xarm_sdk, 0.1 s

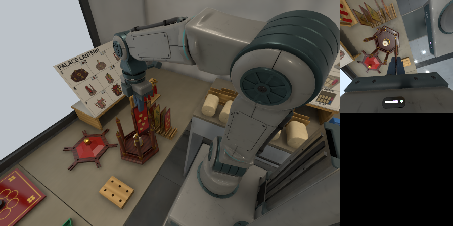R 401 16 1137, 0 0 -100, -96 27 0, 3. Base. Camera 101 339 1525, 34 -63 -70, -87 -49 1
arm.set_servo_cartesian([401.4, 16.2, 1137.4, 179.8, 0.2, -106.0])
arm.set_gripper_position(22)
base.move(0.0, 0.0, 0.0)

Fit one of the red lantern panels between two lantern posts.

arm.set_servo_cartesian([401.0, 15.0, 1113.4, 179.8, 0.3, -106.0])
arm.set_gripper_position(0)
base.move(0.1, 0.0, 0.0)
